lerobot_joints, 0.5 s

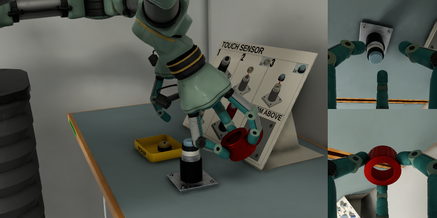R joints 114 47 -126 123 -142 78 -125, 528 -260 162, 50 -10 -86, 86 17 48, 45, tips 0 -30 146, 27 16 146, -26 15 146. L joints 94 10 -95 87 -124 101 89, 526 -22 152, 11 -1 -99, 73 68 7, 53, tips 0 35 147, 30 -18 147, -30 -17 147. Torso joints 413. Base. Camera 191 -865 409, 31 91 -26, 94 -34 -4
{"right_j1.pos": 113.6, "right_j2.pos": 46.5, "right_j3.pos": -125.8, "right_j4.pos": 123.4, "right_j5.pos": -141.7, "right_j6.pos": 77.7, "right_j7.pos": -125.0, "right_grip.pos": 32, "right_thumb_x.pos": 0.0, "right_thumb_y.pos": -30.1, "right_thumb_z.pos": 146.0, "right_index_x.pos": 26.8, "right_index_y.pos": 16.0, "right_index_z.pos": 145.8, "right_middle_x.pos": -26.3, "right_middle_y.pos": 14.6, "right_middle_z.pos": 146.0, "left_j1.pos": 93.5, "left_j2.pos": 9.5, "left_j3.pos": -94.8, "left_j4.pos": 87.1, "left_j5.pos": -123.8, "left_j6.pos": 101.2, "left_j7.pos": 89.4, "left_grip.pos": 38, "left_thumb_x.pos": 0.0, "left_thumb_y.pos": 34.6, "left_thumb_z.pos": 146.8, "left_index_x.pos": 30.2, "left_index_y.pos": -17.8, "left_index_z.pos": 146.7, "left_middle_x.pos": -30.0, "left_middle_y.pos": -17.3, "left_middle_z.pos": 146.7, "t1.pos": 413.0, "forward.pos": 0.0, "left.pos": 0.0, "turn_left.pos": 0.0}

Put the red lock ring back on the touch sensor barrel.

{"right_j1.pos": 111.0, "right_j2.pos": 26.2, "right_j3.pos": -117.7, "right_j4.pos": 103.3, "right_j5.pos": -108.5, "right_j6.pos": 79.9, "right_j7.pos": -148.9, "right_grip.pos": 21, "right_thumb_x.pos": 0.0, "right_thumb_y.pos": -10.7, "right_thumb_z.pos": 138.7, "right_index_x.pos": -1.5, "right_index_y.pos": 0.3, "right_index_z.pos": 129.9, "right_middle_x.pos": 1.8, "right_middle_y.pos": 1.9, "right_middle_z.pos": 132.0, "left_j1.pos": 94.9, "left_j2.pos": 32.1, "left_j3.pos": -99.0, "left_j4.pos": 117.3, "left_j5.pos": -143.6, "left_j6.pos": 95.3, "left_j7.pos": 103.0, "left_grip.pos": 37, "left_thumb_x.pos": 0.0, "left_thumb_y.pos": 34.1, "left_thumb_z.pos": 146.6, "left_index_x.pos": 29.6, "left_index_y.pos": -17.2, "left_index_z.pos": 147.0, "left_middle_x.pos": -29.9, "left_middle_y.pos": -17.4, "left_middle_z.pos": 146.8, "t1.pos": 413.0, "forward.pos": 0.0, "left.pos": 0.0, "turn_left.pos": 0.0}
